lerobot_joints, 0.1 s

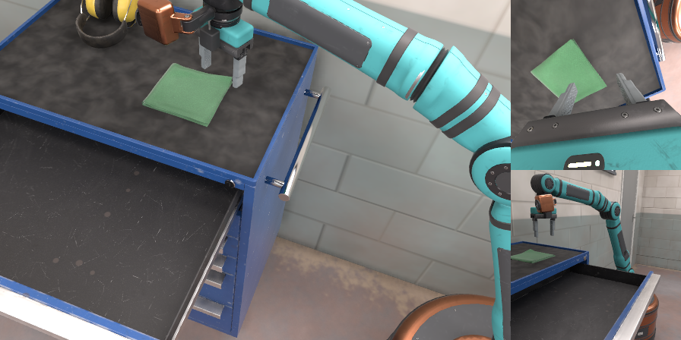R joints 13 22 60 0 97 -83, 851 -181 1058, 0 0 -100, -94 33 0, 73. Camera 578 506 1667, 16 -61 -78, -94 -34 7
{"j1.pos": 12.9, "j2.pos": 22.4, "j3.pos": 60.3, "j4.pos": 0.0, "j5.pos": 97.2, "j6.pos": -83.5, "grip.pos": 66}

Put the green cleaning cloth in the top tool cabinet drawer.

{"j1.pos": 12.6, "j2.pos": 26.5, "j3.pos": 55.1, "j4.pos": 0.0, "j5.pos": 98.3, "j6.pos": -92.1, "grip.pos": 66}
